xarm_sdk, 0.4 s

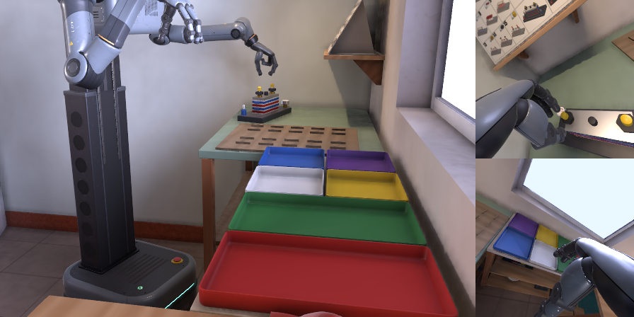R 453 -247 1162, 0 0 -100, 100 0 0, 96, tips 17 -13 122, 29 106 123, 6 107 125, -18 107 121. L 312 596 991, 0 0 -100, -81 -58 0, 29, tips 16 -24 123, 26 -69 124, 6 -70 124, -13 -40 65. Base. Camera 1195 -1297 1198, -46 85 -28, 88 47 0
right.set_servo_cartesian([452.6, -247.3, 1161.6, -180.0, 0.0, 90.0])
right.set_gripper_position(850)
right.move_thumb(16.8, -12.6, 122.0)
right.move_index(29.1, 106.0, 123.5)
right.move_middle(5.6, 106.9, 124.6)
right.move_ring(-18.0, 106.8, 121.1)
left.set_servo_cartesian([312.3, 595.7, 990.7, -179.7, 0.1, -54.4])
left.set_gripper_position(255)
left.move_thumb(16.4, -24.2, 123.5)
left.move_index(25.6, -69.3, 124.5)
left.move_middle(5.6, -69.6, 124.2)
left.move_ring(-13.1, -40.3, 65.4)
base.move(0.0, 0.0, 0.0)

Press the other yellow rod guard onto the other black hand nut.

right.set_servo_cartesian([453.4, -246.7, 1161.5, -180.0, 0.0, 90.0])
left.set_servo_cartesian([299.9, 591.2, 999.2, -180.0, 0.0, -54.4])
left.set_gripper_position(382)
left.move_thumb(16.5, -15.6, 123.6)
left.move_index(26.4, -77.6, 124.5)
left.move_middle(5.6, -78.0, 124.2)
left.move_ring(-13.3, -40.3, 65.8)
